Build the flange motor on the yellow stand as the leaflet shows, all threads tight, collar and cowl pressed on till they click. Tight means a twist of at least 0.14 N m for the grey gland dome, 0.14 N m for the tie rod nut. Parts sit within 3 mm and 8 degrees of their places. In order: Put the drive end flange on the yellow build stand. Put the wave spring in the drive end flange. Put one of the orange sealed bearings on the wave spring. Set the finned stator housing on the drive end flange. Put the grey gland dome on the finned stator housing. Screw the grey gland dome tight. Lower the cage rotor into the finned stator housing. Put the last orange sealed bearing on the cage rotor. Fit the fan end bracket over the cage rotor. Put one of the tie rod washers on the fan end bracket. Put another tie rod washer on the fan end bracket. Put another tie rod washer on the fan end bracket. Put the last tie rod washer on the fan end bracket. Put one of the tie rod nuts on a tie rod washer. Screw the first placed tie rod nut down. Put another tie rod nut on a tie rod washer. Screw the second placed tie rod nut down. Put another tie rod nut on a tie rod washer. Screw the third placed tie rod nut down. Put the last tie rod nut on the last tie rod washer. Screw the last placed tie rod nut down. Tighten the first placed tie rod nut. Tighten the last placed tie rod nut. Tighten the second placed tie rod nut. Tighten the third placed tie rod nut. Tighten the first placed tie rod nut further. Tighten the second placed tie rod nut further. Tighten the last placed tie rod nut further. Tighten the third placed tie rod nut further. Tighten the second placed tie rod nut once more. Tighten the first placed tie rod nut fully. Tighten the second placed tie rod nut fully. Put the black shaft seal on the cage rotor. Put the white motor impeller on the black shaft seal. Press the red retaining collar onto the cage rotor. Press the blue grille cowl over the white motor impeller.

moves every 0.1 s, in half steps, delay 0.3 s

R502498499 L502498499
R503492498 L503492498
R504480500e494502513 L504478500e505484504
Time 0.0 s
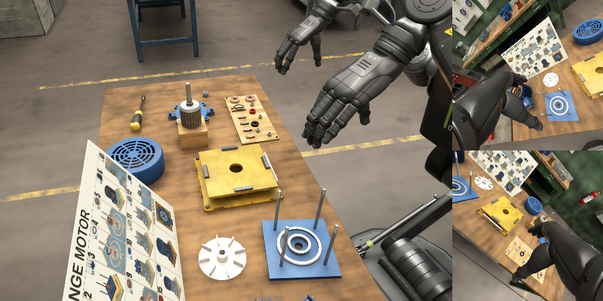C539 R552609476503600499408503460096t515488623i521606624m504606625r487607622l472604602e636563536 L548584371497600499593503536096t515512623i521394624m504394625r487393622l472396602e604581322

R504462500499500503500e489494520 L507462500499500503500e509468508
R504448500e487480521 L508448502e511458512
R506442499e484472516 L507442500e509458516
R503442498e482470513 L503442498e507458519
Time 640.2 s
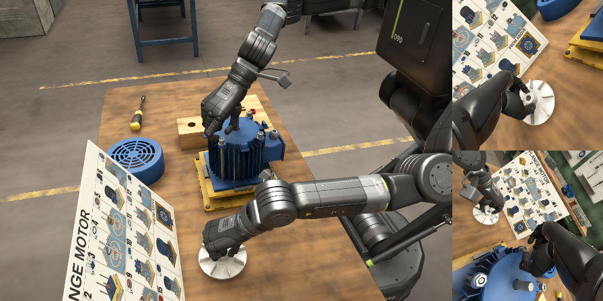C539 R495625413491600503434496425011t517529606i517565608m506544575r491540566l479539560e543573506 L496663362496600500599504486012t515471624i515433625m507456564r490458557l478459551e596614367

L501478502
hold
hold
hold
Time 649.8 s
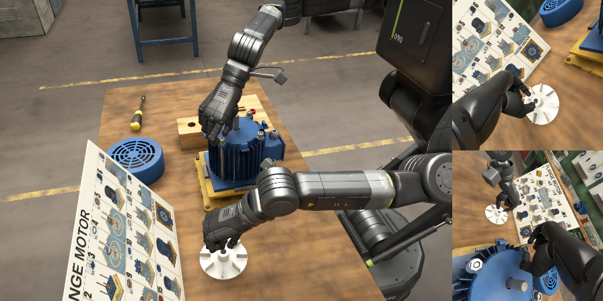C539 R494627413491600504453499412010t517529606i517566608m506543574r490540566l479539559e543575506 L497653363496600500599504485007t515469624i516438625m506457574r490460566l479461559e598612364

L574408529500536500500
L583410535501542497500t500505500i499495500
L588410541501546497500t500502500i500498500
L589408539501546497500t500505500i500494500
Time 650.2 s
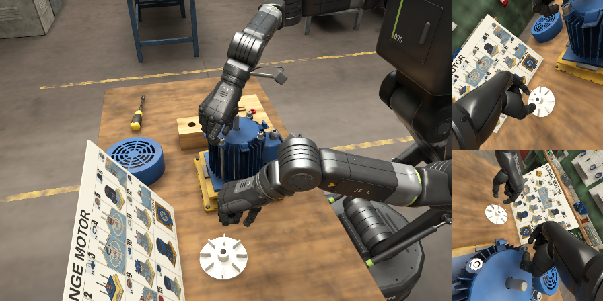C539 R495627413491599504453499412010t517529606i517566608m506543574r490540566l479539559e543575506 L507637366496600500595504469012t515472624i515435625m506457574r490460566l479461559e603610357

L583414533502542499500t500502500i500498500
L565432525502534499500t500505500i500495500
L545456518501522497500t500503500
L522476510501512497500i500498500
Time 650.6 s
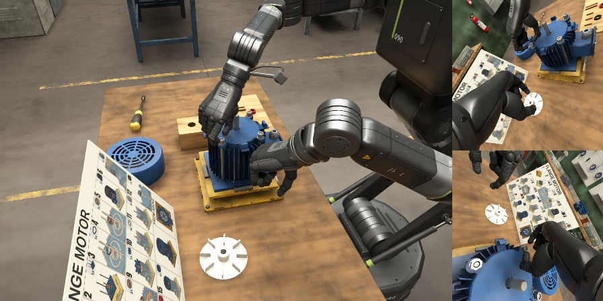C539 R494627413491600504453499412010t517529606i517566608m506543574r490540566l479539559e543575506 L524620373496600501581504441018t515476624i515430625m506457574r490460566l479461559e611605350

L508490507
hold
hold
hold
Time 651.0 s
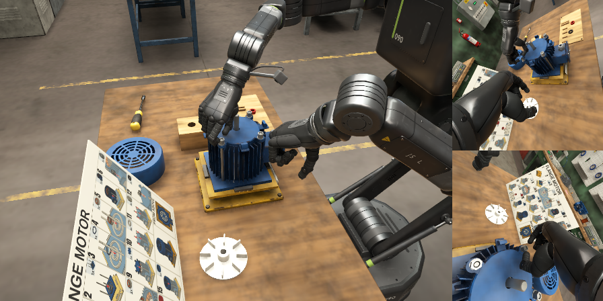C539 R494627413491599504453499412010t517529606i517566608m506543574r490540566l479539559e543575506 L532612376497600502572503431023t515479624i515427625m506457574r490460566l479461559e614602347

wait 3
R503504505503504498500
R502510508507508496500
R503512505
R502508503
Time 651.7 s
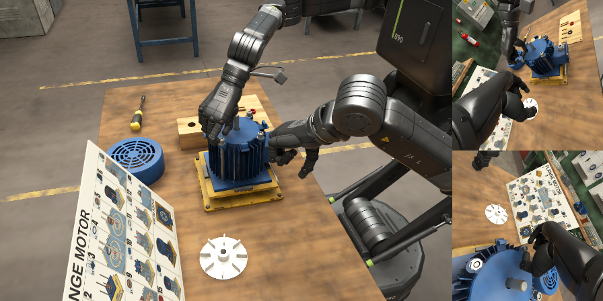C539 R495627413491600505452500412010t517529606i517566608m506543574r490540566l479539559e543575506 L532612376497600502572503431023t515479624i515427625m506457574r490460566l479461559e614602347

hold
hold
hold
hold
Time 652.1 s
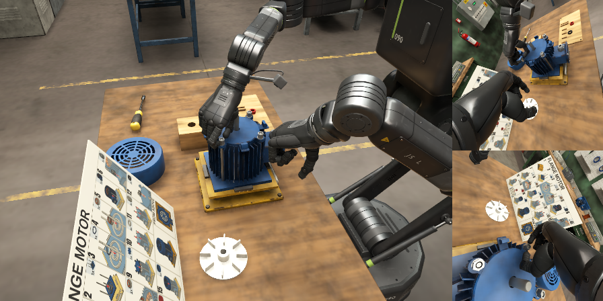C539 R495630414493599507450503413010t517529606i517566608m506543574r490540566l479539559e544575504 L532612376497600502572503431023t515479624i515427625m506457574r490460566l479461559e614602347

hold
R503498501
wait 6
R501498502500502500500t501505500i501494499
hold
R501498502500502500500
R502498503500502500500i500498500
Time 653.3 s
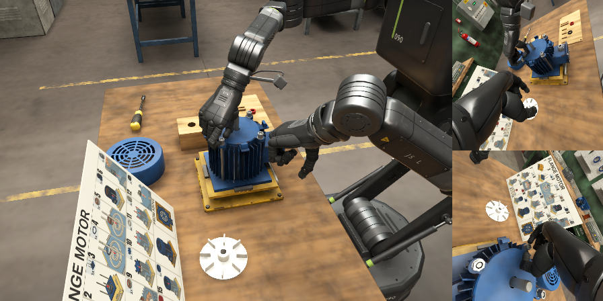C539 R495630414493599507450503413010t517529606i517566608m506543574r490540566l479539559e544575504 L532612376497600502572503431023t515479624i515427625m506457574r490460566l479461559e614602347

R502498503500504500500
Rt500498500i500498500
R502498503500502500500t500501499i501495498m500500498r500501498l500500499
R502498503t499500500i500499500m501500500r500501500l500500501
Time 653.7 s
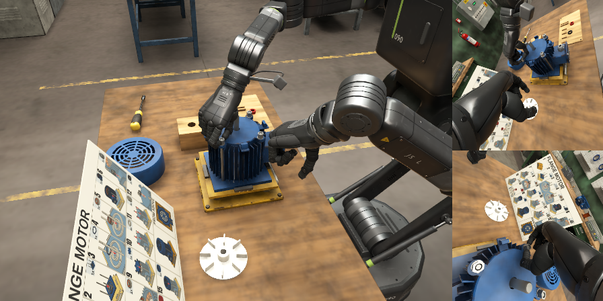C539 R495630414493599508449503414003t518534606i518561608m506544574r490540566l478539559e544575504 L532612376497600502572503431023t515479624i515427625m506457574r490460566l479461559e614602347

Rt500501500i500498499l501500500
Rt500503499i500496498m500500498r499500499l501500499
Rt501504498i501495498m500500497r499500497l501500497
hold
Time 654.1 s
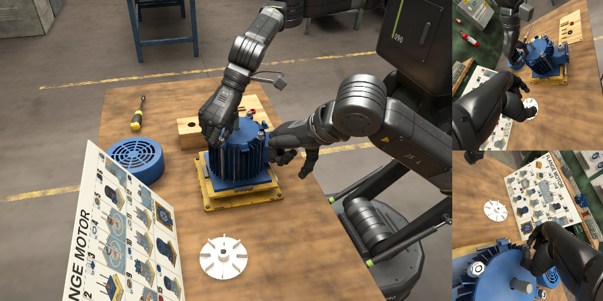C539 R495630413493599508447503415003t517534606i519560608m507544574r491541565l478539559e544575504 L532612376497600502572503431023t515479624i515427625m506457574r490460566l479461559e614602347

Rm500500497r500500497l501500497
Ri500496498m500500497r500500497
Rt500502500m500500497l500501498
R500500504500502500500t500504499i500494497m500500497r500500497l500500498
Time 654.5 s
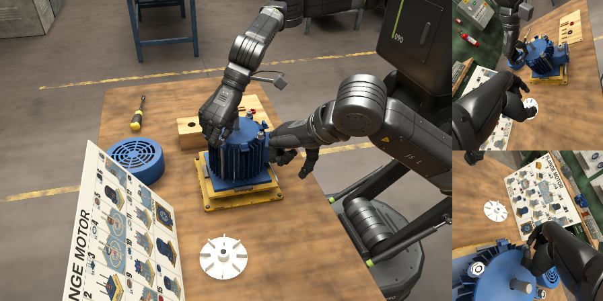C539 R495629413493599508447503415001t518535605i519559608m507544571r490541562l479539556e544575504 L532612376497600502572503431023t515479624i515427625m506457574r490460566l479461559e614602347

R502500503498504501500t501507497i502491495m500500497r500501497l500501498
R503502505498506501500t501508496i502490495m500500497l500501498
R503502505499508498500m500500497r500501498
R501504506500508500500i501491497m500500497r500501498l500501498
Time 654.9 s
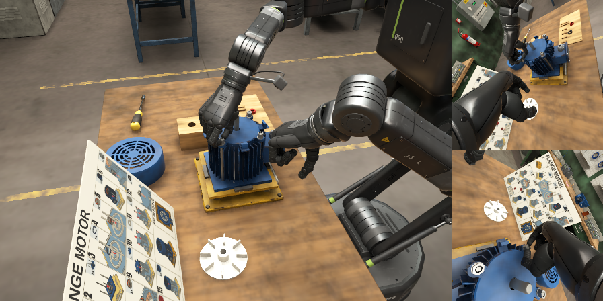C539 R495629413493599508447503415001t517536605i518559607m507544568r490540559l478540554e544575503 L532612376497600502572503431023t515479624i515427625m506457574r490460566l479461559e614602347

Rt502507498m500501498
Rr499501499
Rt502508497r499501499
hold
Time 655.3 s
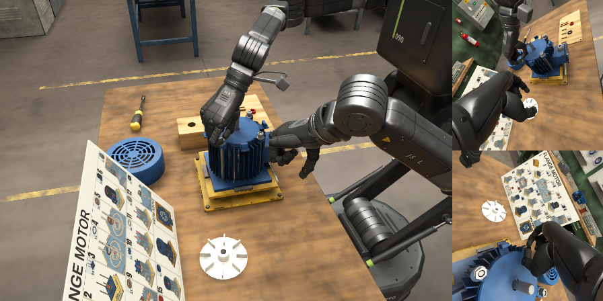C539 R495629413493599508443503418000t517537604i519557607m507544563r490542556l477541551e544574503 L532612376497600502572503431023t515479624i515427625m506457574r490460566l479461559e614602347

Ri501491496
Rt499505499
hold
Rt499504500i500496499
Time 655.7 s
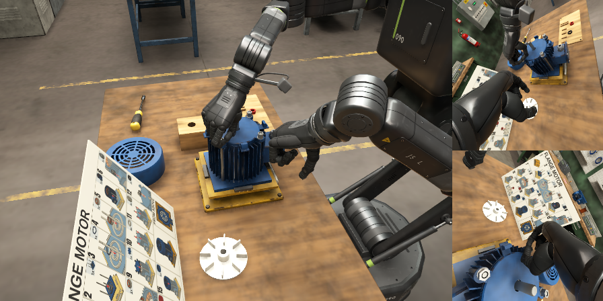C539 R496630412493599509443503418000t520541602i520552605m507545563r490543556l477541551e544575503 L532612375497600502572503431023t515479624i515427625m506457574r490460566l479461559e614602347

Rt498493505i499507504m499498511r500497510l502498509
R490486510t498487504i498513503m499497509
R493482508t498485505i498515503m499498508
R495484507i498512501m500501503r500500503l501500502
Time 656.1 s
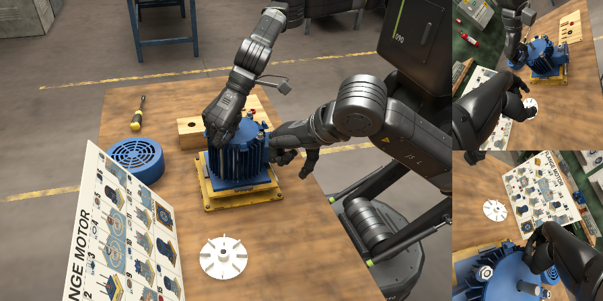C539 R496631413493599509443503418000t519543603i520551605m507544565r490542557l477540553e544575503 L532612376498600502572503431023t515479624i515427625m506457574r490460566l479461559e613602347

R498484504t500496500i499506500
R502484499i500501500
R503486498i500498500
R504490500
